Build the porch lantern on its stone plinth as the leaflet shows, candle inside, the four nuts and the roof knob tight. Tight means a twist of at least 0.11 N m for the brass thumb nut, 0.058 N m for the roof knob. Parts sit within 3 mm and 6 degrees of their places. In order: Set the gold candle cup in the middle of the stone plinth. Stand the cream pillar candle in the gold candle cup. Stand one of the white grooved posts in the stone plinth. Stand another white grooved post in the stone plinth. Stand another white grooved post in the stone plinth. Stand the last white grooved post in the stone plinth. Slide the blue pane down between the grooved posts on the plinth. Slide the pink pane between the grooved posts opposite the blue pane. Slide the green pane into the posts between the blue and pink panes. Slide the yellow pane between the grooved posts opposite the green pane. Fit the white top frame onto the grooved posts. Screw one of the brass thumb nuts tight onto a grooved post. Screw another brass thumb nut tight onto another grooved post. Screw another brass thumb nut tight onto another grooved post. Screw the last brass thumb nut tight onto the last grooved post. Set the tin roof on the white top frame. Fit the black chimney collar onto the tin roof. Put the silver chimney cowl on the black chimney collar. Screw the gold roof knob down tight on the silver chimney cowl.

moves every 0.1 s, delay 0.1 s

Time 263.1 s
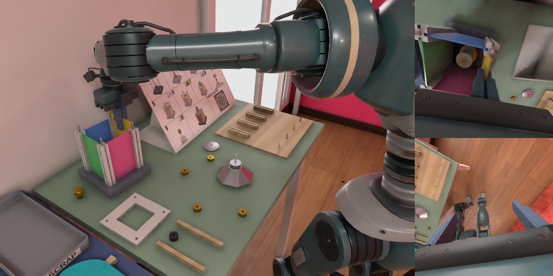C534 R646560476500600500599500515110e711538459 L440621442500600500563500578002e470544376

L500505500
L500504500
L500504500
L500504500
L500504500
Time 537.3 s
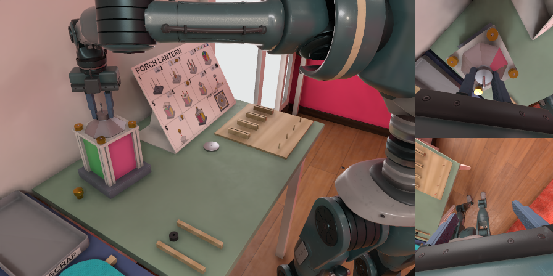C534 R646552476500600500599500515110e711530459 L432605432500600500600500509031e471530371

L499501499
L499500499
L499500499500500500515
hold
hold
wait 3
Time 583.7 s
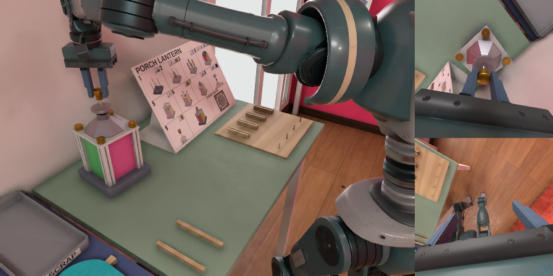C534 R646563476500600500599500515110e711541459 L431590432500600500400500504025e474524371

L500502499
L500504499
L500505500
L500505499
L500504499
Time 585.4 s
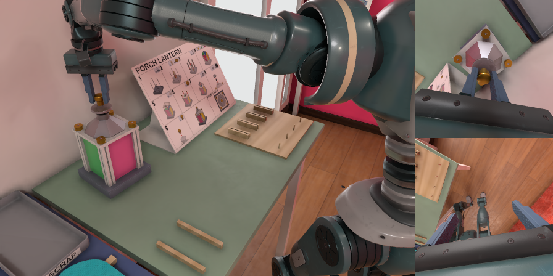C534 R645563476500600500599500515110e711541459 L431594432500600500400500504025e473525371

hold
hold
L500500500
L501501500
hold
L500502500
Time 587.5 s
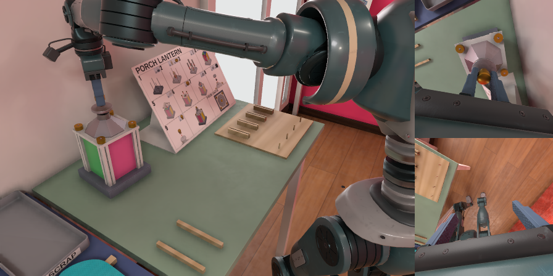C534 R646563476500600500599500515110e711541459 L431594432500600500469500595025e473528370

L500502499500541500500
L501502499500541500500
L501502499500541500500
L500502499500541500500
L500502499500541500500
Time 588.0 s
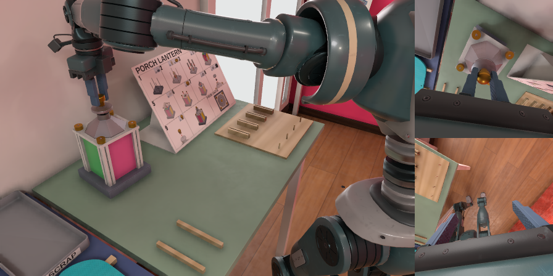C534 R646563476500600500599500515110e711541459 L432594432500600500545500589025e473529370

L500502499500541500500
L500502499499542500500
L500502499499541500500
L500502499500541500500
L500502499500541500500
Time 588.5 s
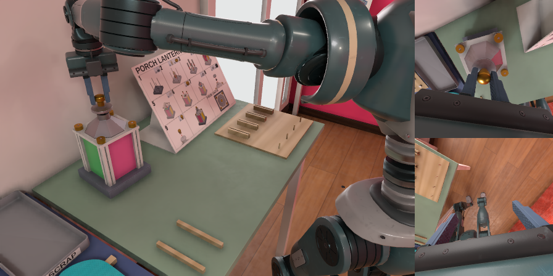C534 R646563476500600500599500515110e711541459 L432594432500600500595500531025e472530370

L500502499499541500500
L500502499499541500500e499506499
L499502499500541500500
L499502499500542500500
L499502499499541500500
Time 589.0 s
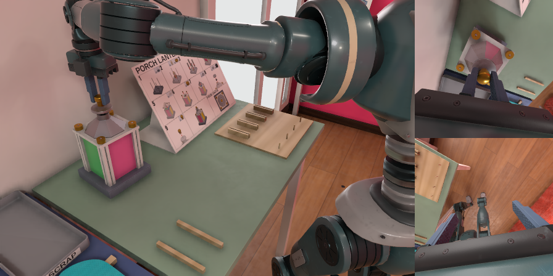C534 R646563476500600500599500515110e711541459 L432594432500600501589500454025e472532369

L499502499499540500500
L499501499500541500500
L499502499500541500500
L499502499500541500500
L499502499500541500500
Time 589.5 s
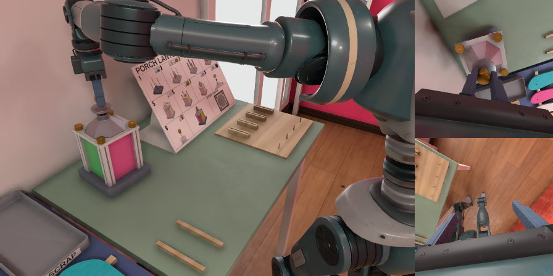C534 R646563476500600500599500515110e711541459 L432595432500600500530500405025e472532369

L499502500500541500500
L499502500500541500500
L499501500500540501500
L499501500500532501500
L499501500500523500500
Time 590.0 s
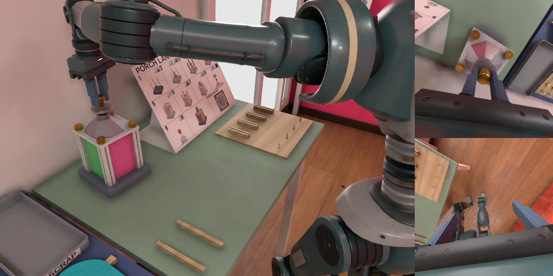C534 R646563476500600500599500515110e711541459 L432595432500600500456500410025e472533369

L499501500500512500500
hold
hold
L499501500500500500514
L499501500500500500513
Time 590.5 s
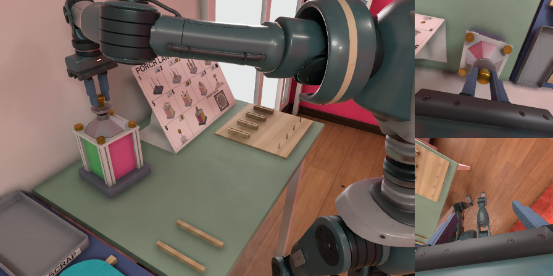C534 R646563476500600500599500515110e711541459 L432595432500600500442500418025e472533369

hold
hold
L501500500500498500500
L500500500500489500500
L500500500500478500500
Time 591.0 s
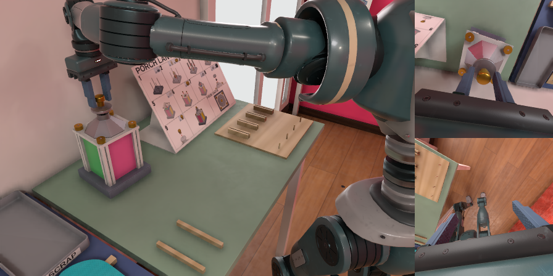C534 R646563476500600500599500515110e711541459 L432595432500600500445500416038e472533369

L500500500500465500500
L500500501500454500500
L500500501500450500500e500503500
L500500500500448500500
L500500500500449500500
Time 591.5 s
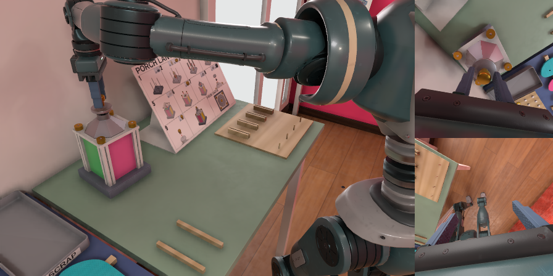C534 R646564476500600500599500515110e711541459 L432595432500600500520500402038e472533369

L500499500500449500500
L500500500500449500500
L500500500500449500500
L500500500500448500500
L500500500500448500500
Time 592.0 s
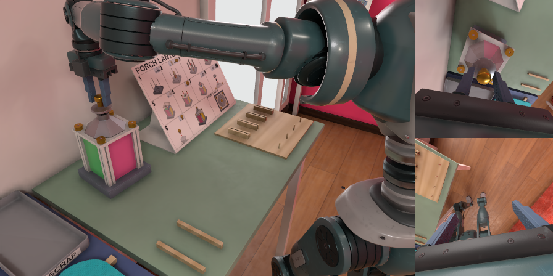C534 R646563476500600500599500515110e711541459 L432595432500600500593500462038e472532369

L500500500500450500500
L500500500500449500500
L500499500500449500500
L500499500500449500500e500500499
L500500500500450501500
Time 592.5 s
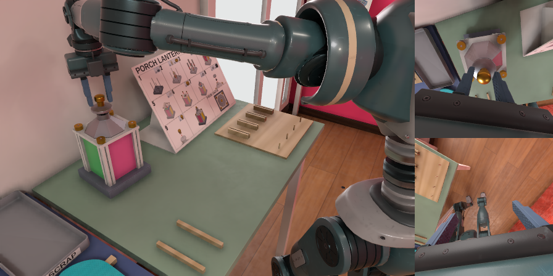C534 R646563476500600500599500515110e711541459 L432595432500600500583500556038e472530370

L500501500500449500500
L500500500500449500500
L500499500500448500500
L501499500500449500500
L500500500500449500500
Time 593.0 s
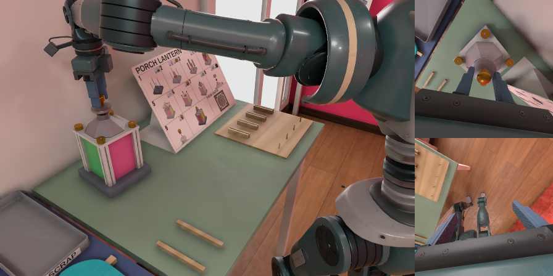C534 R646563476500600500599500515110e711541459 L432595432500600500500500600038e473529370

L500500500500449500500
L500500500500448500500
L500500500500449500500
L500500500500450500500e500499501
L500500500500449500500
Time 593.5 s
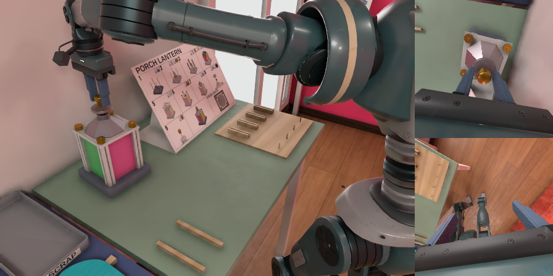C534 R646563476500600500599500515110e711541459 L431595432500600500416500555038e473526371

L500500500500451500500
L500500500500460500500
L500500500500471500500
L499500500500485500500
hold
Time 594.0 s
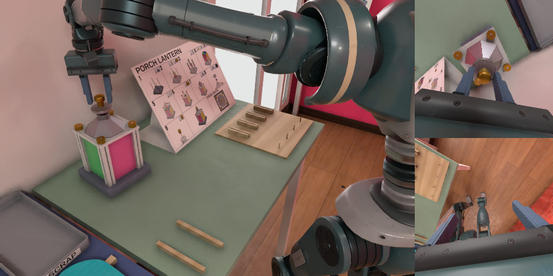C534 R646563476500600500599500515110e711541459 L431594432500600500401500485038e474524371

hold
L501500500500500500481
hold
hold
hold
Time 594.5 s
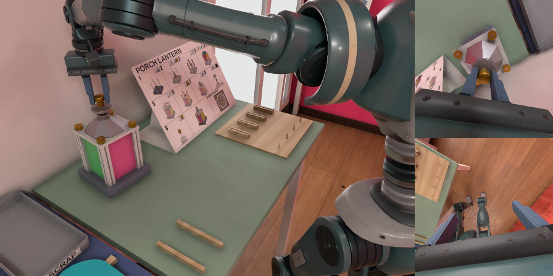C534 R646563476500600500599500515110e711541459 L431595432500600500401500483025e474524371

L500500500500502500500
L500500500500510500500
L500500500500519500500
L500500500500531500500
L500500500500540500500
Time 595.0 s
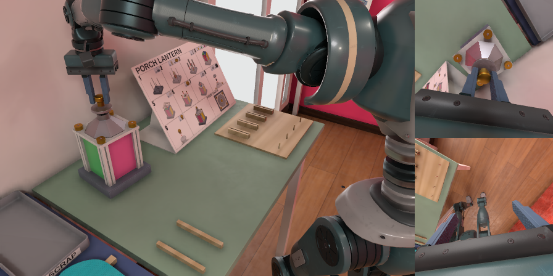C534 R646563476500600500599500515110e711541459 L431595432500600500400500504025e473524371

L500500500500544500500
L500500500500545500500
L500500500500545500500
L500500500500544500500
L500500500500544500500
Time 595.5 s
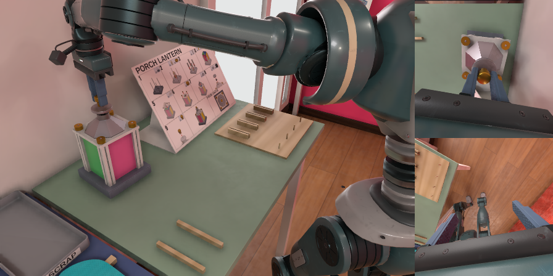C534 R646563476500600500599500515110e711541459 L431595432500600500437500578025e473527370

L500499500500545500500
L500499500500545500500
L500499500500545500500
L500500500500544500500
L500500500500544500500
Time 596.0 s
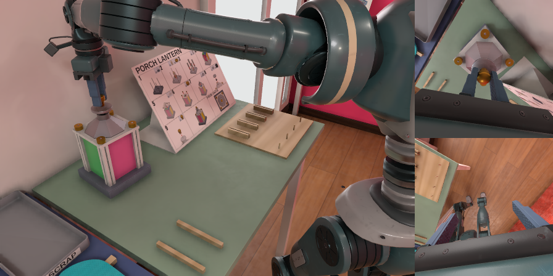C534 R645563476500600500599500515110e711541459 L432595432500600500518500598025e473528370

L500500500500544500500
L500500500500544500500e499506498
L500499499500545500500
L500499499500545500500
L500499500500544500500
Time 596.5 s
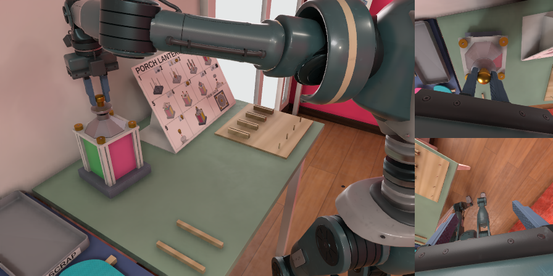C534 R645563476500600500599500515110e711541459 L432595432500600500586499550025e472531369

L500500500500544500500
L500500500500544500500
L500500499500545500500
L500500499500545500500
L500500499500544500500
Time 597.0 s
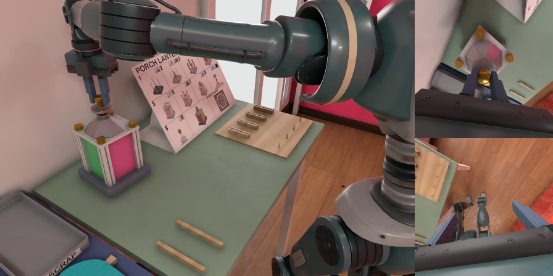C534 R646563476500600500599500515110e711541459 L432595432500600500595500468025e472531369

L500500500500545500500
L499500500500544500500
L499500500500544500500
L500500500500544501500
L500500500500544501500
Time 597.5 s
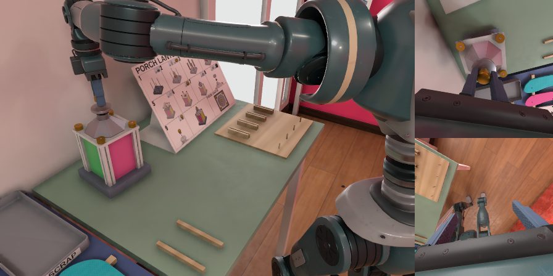C534 R646563476500600500599500515110e711541459 L432595432500600500538500407025e472532369

L499499500500545500500
L500499500500545500500
L500499500500544500500
L500499500500535500500
L500500500500525500500
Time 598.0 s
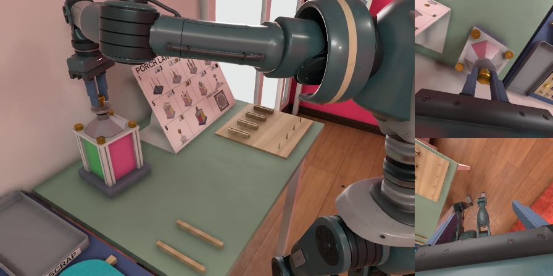C534 R645563476500600500599500515110e711541459 L431595432500600500457500410025e472533369

L500500499500513500500
L500500499500504500500
hold
hold
L500499500500500500515
L500499500500500500513e500504499
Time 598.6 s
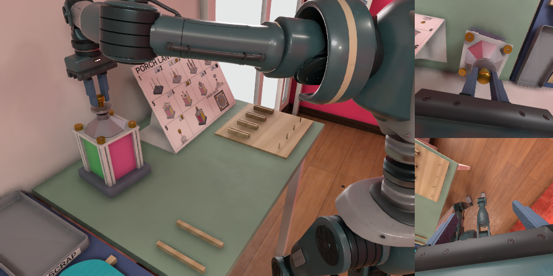C534 R646563476500600500599500515110e711541459 L431595432500600500442500419025e472532369

hold
hold
L500500500499494500500
L500501500499484500500
L500501500500471500500
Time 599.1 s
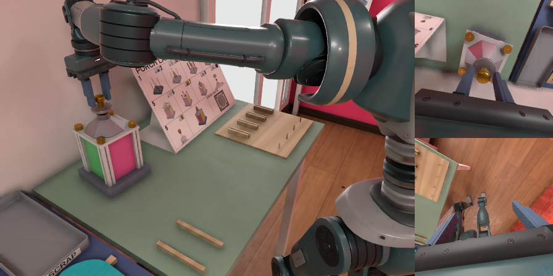C534 R646563476500600500599500515110e711541459 L431594432500600500445500416038e472534369

L500500500500458500500
L500500500500452500500
L500500500500449500500
L500500500500448500500
L500500500500449500500
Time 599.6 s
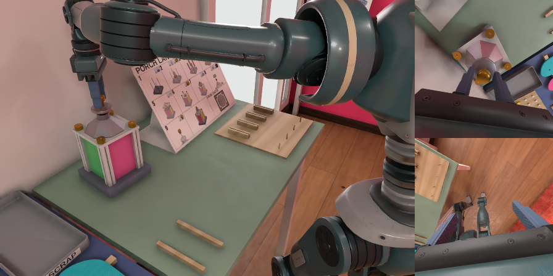C534 R646563476500600500599500515110e711541459 L432595432500600500520500402038e472533369

L500500500500449500500
L500500500500448500500
L501500500500449501500
L500500500500449501500
L500500500500448500500e500500499
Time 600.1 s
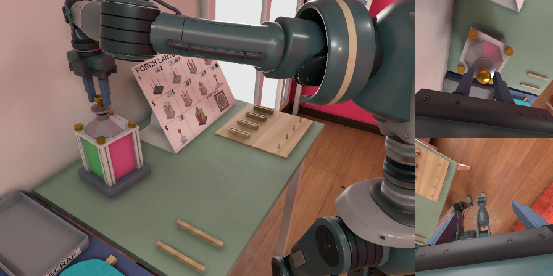C534 R645563476500600500599500515110e711541459 L432595432500600500592500462038e472531369

L500500500500449500500e500501499
L500501500500449500500
L500501500500449500500
L500499500500449500500
L500499500500449500500
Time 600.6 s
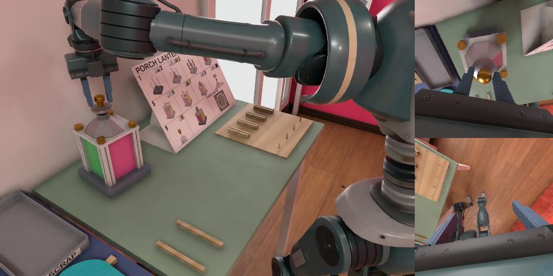C534 R646563476500600500599500515110e711541459 L432595432500600500583500556038e472531369

L500500500500449500500
L500501500500449500500
L500500500500449500500
L500500501500449500500
L500500501500450500500
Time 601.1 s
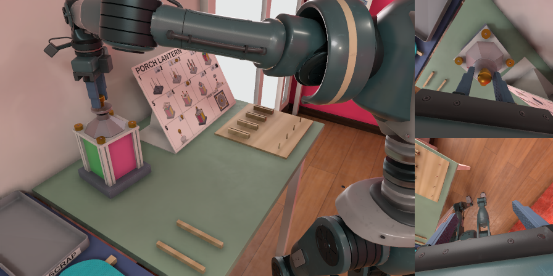C534 R646563476500600500599500515110e711541459 L432595432500600500499500600038e473528370

L500500500500449500500e500499500
L500499500500449500500
L500500500500449500500
L500500500499448500500
L500500500500449500500
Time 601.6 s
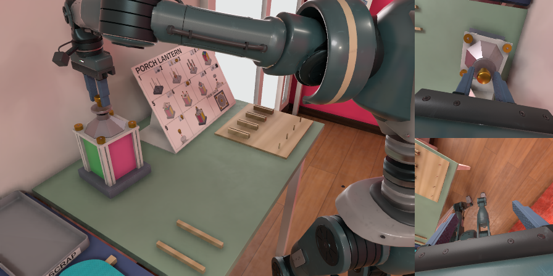C534 R645563476500600500599500515110e711541459 L431595432500600500416500555038e473527370

L500500500500455500500
L500500500500466500500
L500500500500478500500
L500500500500491500500
hold
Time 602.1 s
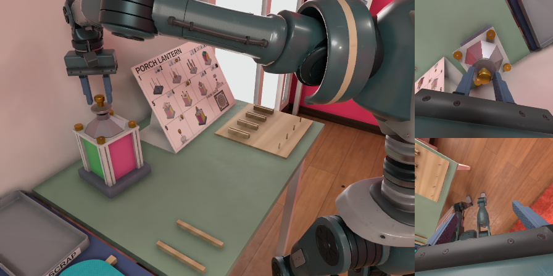C534 R646563476500600500599500515110e711541459 L431595432500600500401500485038e473524371

hold
L500500500500500500483
hold
hold
hold
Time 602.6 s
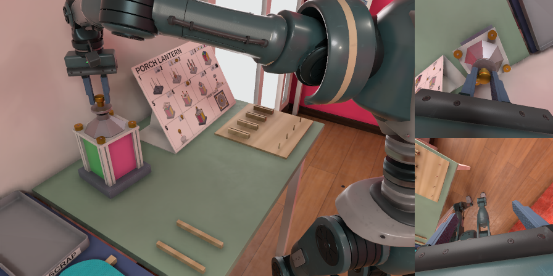C534 R646563476500600500599500515110e711541459 L431595432500600500401500483025e473524371

hold
hold
L500500500500505500500
L500500500500515500500
L500500500500526500500
L500500500500536500500
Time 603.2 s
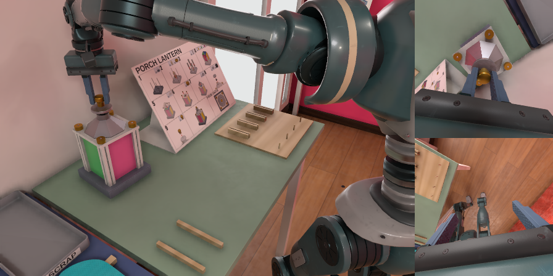C534 R646563476500600500599500515110e711541459 L431595432500600500400500499025e473525371

L500500500500543500500
L500500500500544500500
L500500500500544500500
L500500500500545500500
L500500500500544500500
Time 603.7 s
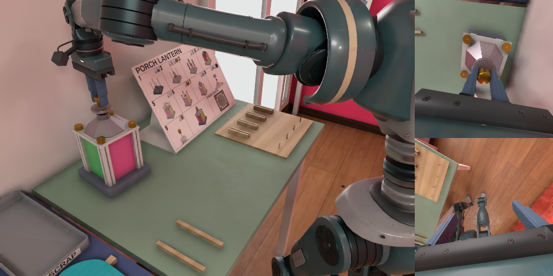C534 R646563476500600500599500515110e711541459 L431595432500600500431500572025e473526371

L500500500500544500500e499507498
L500500500500545500500
L500500499500545500500
L500500499500545500500
L500500500500545500500
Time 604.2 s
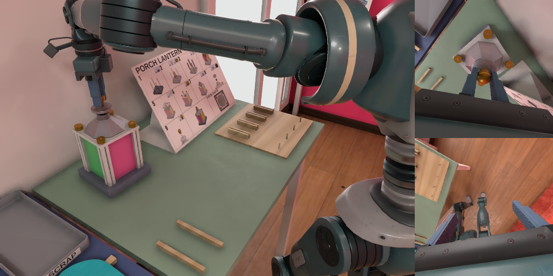C534 R646563476500600500599500515110e711541459 L432595432500600500510500600025e473529370

L500500500500544500500
L500500500500544500500
L500500500500545500500
L500500500500545500500
L500499500500544500500
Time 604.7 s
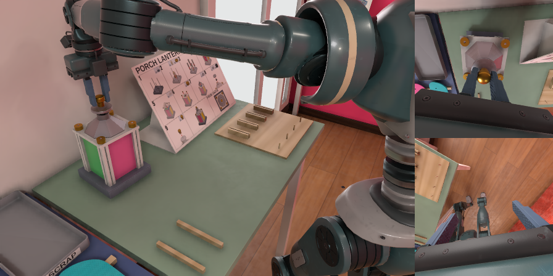C534 R646563476500600500599500515110e711541459 L432595432500600500582500558025e472530369

L500499500500545500500
L500499500500545500500
L500499500500544500500
L500499499500544500500
L500499499500544500500
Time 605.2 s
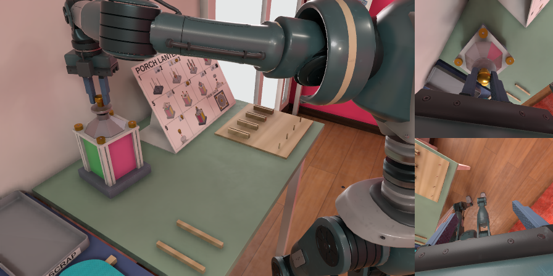C534 R645563476500600500599500515110e711541459 L432595432500600500597500476025e472531369

L500499500500544500500
L500499500500545500500
L500499500500545500500
L501499500500545500500
L501500500500544500500
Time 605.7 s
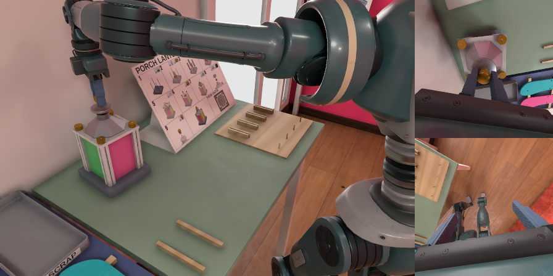C534 R645563476500600500599500515110e711541459 L432595432500600500545500411025e472532369

L500500500500544500500
L500499500500545500500
L500499500500545500500
L500499500500539500500
L500499500500530500500
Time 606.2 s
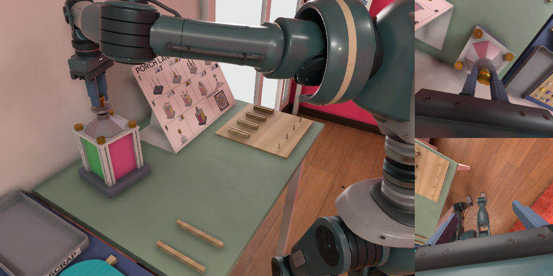C534 R645563476500600500599500515110e711541459 L431595432500600500463500407025e472533369

L500499500500519500500
hold
L500499500500502500500
hold
hold
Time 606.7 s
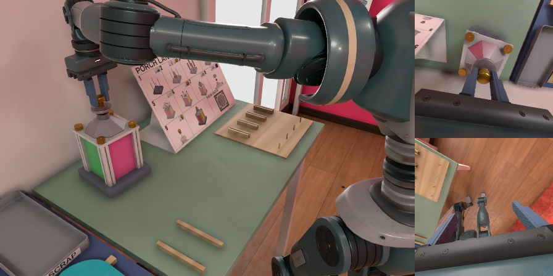C534 R645563476500600500599500515110e711541459 L431595432500600500442500419025e472533369

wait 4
L500498500500500500514
L500498500500500500513
hold
hold
L501501500500494500500
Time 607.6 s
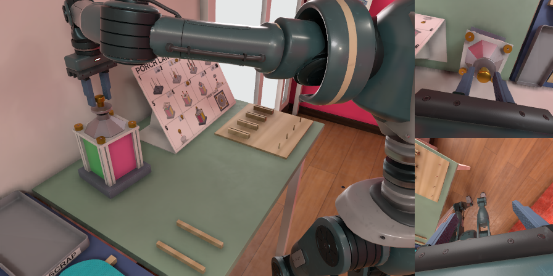C534 R646563476500600500599500515110e711541459 L431594432500600500442500418038e472533369

L501501500500484500500e500503499
L500500499500471500500
L500500500500458500500
L500500500500451500500
L500500500500450500500
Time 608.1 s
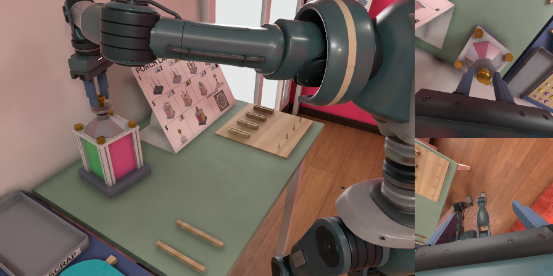C534 R646563476500600500599500515110e711542459 L432594432500600500482500402038e472533369

L500500500500449500500
L500500500500449500500
L500500500500450500500
L500500500500449500500
L500499500500448500500
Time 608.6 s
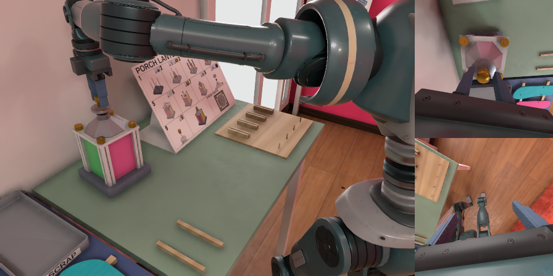C534 R646563476500600500599500515110e711542459 L432594432500600500571500429038e472532369

L500500500500449500500e500501499
L500500500500450500500
L500500500500449500500
L500500500500449500500
L500500500500449500500
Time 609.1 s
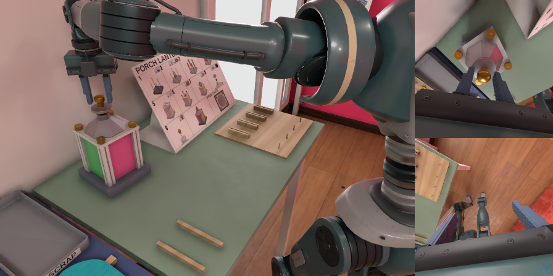C534 R645563476500600500599500515110e711541459 L432594432500600500598500520038e472531369

L500500500500448500500
L500500500500448500500
L500500500500449500500
L500500500500449500500
L500500500500450500500e500499500
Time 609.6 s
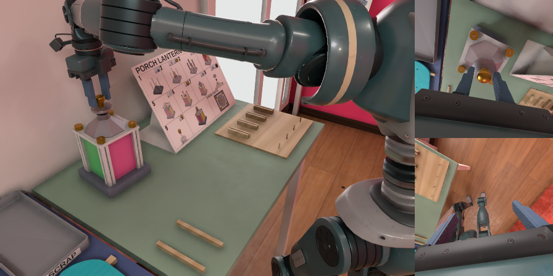C534 R646563476500600500599500515110e711541459 L432594432500600500537500593038e473529370

L500500499500449500500
L500500499500449500500
L500500500499449500500
L500500501500449500500
L500500500500449500500
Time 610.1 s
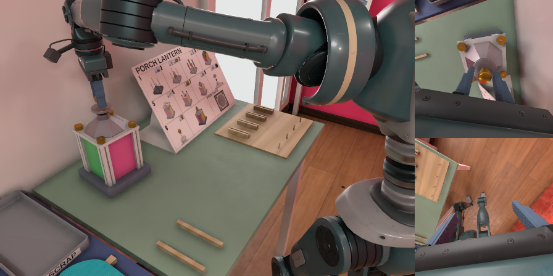C534 R646563476500600500599500515110e711541459 L431594432500600500444500583038e473527370

L500500500500449500500
L500500500500449500500e501497501
L500500500500455500500e501498500
L500500499500465500500
L500500500500478500500
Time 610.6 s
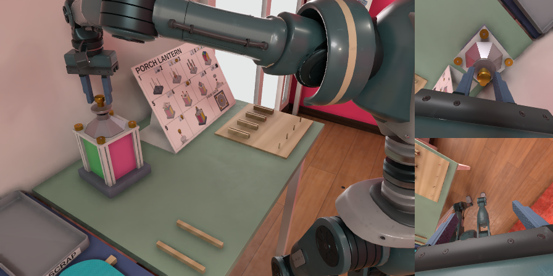C534 R646563476500600500599500515110e711541459 L431594432500600500400500503038e473525371

L501500500500491500500
hold
L500500500
L500500500500501500483
hold
